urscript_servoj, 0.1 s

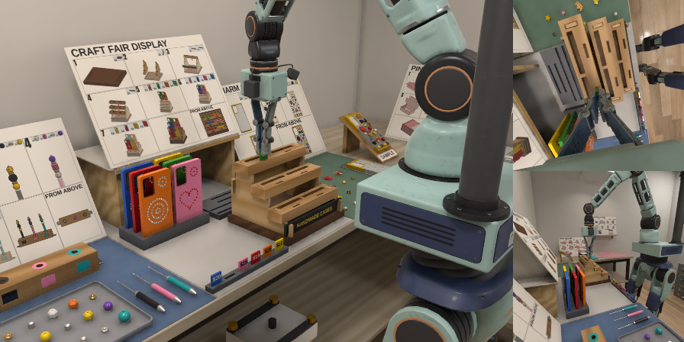R joints -15 30 -26 110 18 43 70, 490 -47 196, 1 -1 -100, -100 1 -1, 3. Torso joints 439. Base. Camera -320 854 575, 64 -69 -34, -73 -68 0
servoj([-0.2675, 0.5303, -0.4495, 1.9197, 0.3156, 0.7489, 1.2182])
rq_move(250)
set_torso([0.439])
set_base([0.000, 0.000, 0.0000])

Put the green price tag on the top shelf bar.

servoj([-0.2609, 0.5437, -0.4423, 1.9230, 0.3252, 0.7323, 1.2108])
rq_move(255)
